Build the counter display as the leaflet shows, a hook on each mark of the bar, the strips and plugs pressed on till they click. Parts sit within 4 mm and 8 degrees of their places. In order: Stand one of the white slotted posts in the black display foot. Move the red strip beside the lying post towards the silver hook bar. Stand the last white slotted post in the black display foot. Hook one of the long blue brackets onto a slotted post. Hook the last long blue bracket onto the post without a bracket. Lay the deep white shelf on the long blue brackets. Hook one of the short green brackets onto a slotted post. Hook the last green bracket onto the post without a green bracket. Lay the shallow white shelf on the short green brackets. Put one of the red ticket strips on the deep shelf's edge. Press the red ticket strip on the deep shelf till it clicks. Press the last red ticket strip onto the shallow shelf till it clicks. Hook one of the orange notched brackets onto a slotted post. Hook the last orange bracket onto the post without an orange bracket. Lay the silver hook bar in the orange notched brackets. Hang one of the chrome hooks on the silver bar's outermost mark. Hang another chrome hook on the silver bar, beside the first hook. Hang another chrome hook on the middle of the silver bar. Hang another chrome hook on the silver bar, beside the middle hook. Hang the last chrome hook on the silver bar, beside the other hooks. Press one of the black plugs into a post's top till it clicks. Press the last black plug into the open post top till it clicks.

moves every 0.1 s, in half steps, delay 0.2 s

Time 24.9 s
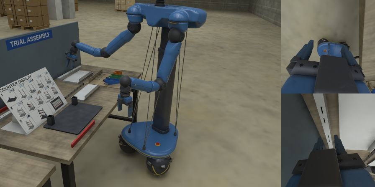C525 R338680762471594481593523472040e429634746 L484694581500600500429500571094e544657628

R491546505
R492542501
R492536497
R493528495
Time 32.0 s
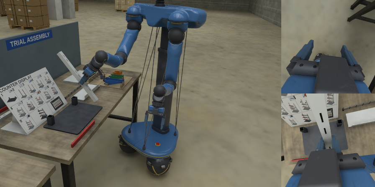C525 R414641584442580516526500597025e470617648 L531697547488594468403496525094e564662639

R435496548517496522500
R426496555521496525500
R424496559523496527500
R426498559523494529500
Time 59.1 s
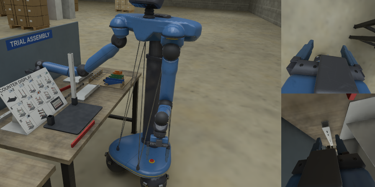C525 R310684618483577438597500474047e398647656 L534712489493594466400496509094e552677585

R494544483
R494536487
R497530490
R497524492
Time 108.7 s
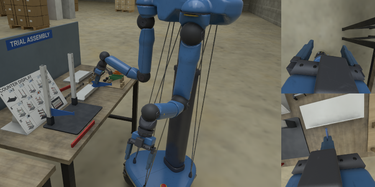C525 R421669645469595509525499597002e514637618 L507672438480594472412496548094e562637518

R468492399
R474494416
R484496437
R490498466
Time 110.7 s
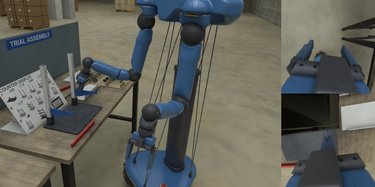C525 R402669608469595506519500598002e496636616 L507672437480594472412496548094e562637518

R491500507
R491500509
hold
R491498509
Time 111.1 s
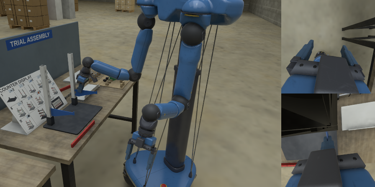C525 R402669609469595506519500598002e496636616 L507672437480594472412496548094e562637518

R491498511
hold
R491500509
R491500509
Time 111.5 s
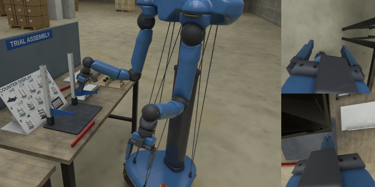C525 R402670609469595505519500598002e496636617 L507672437480594472412496548094e562637518

R487498506502506502500
R483498504502510502500
R492502499500510500500
R496500498500508500500
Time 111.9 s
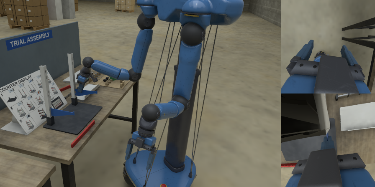C525 R401669610468595507521500598002e495636616 L507672438480594472412496548094e562637518

R498498498
hold
hold
hold
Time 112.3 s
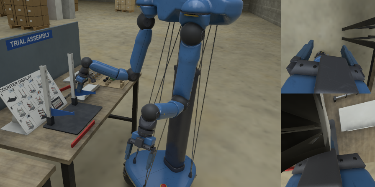C525 R400670610469595508526500597002e494636616 L507672438480594472412496548094e562637518

R496500501
R494502501
R492502503
R492506503
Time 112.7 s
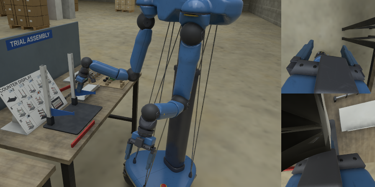C525 R400670610469595508526500597002e494636616 L507672438480594472412496548094e562637518

R492508503
R492510503
R492508503500502502500
R492508503
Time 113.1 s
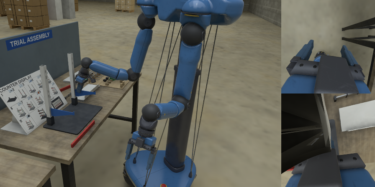C525 R400670610469595508525500597002e494636616 L507672437480594472412496548094e562637518

R494508501
hold
hold
hold
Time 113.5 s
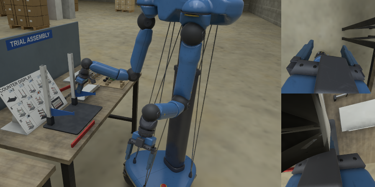C525 R400672610469595508526500596002e495636616 L507672437480594472412496548094e562637518

R498500500500500500500
hold
hold
hold
R500498500
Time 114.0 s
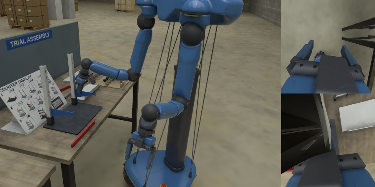C525 R400672610469595508526500596002e495636616 L507672438480594472412496548094e562637518

hold
R500500500
hold
R500500500500500500522
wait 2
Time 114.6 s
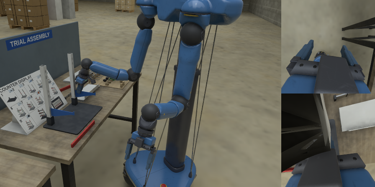C525 R400672610469595508526500596002e495636616 L507672438480594472412496548094e562637518

hold
hold
hold
hold
R504488499
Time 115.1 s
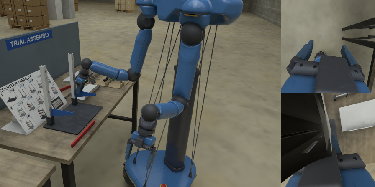C525 R400672610469595508526500596024e495636616 L507672438480594472412496548094e562637518

R510472497
R523456497500498500500
R535446496502496500500
R534454518504488497500
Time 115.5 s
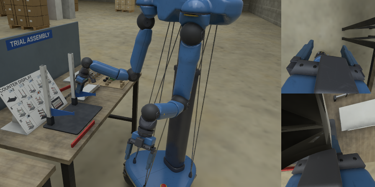C525 R401669609469595508526500596024e495636616 L507672438480594472412496548094e562637518

R524476551507478491500
R515498572510470487500
R512508578512468487500
R513514574514468488500
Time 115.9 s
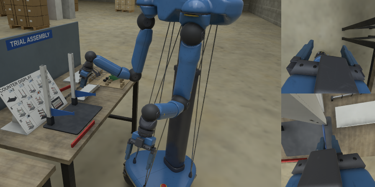C525 R408660616472596508514495599024e497636618 L507672437480594472412496548094e562637518

R515520569514468488500
R515522558511472489500
R511518544507478491500
R507512525505488495500
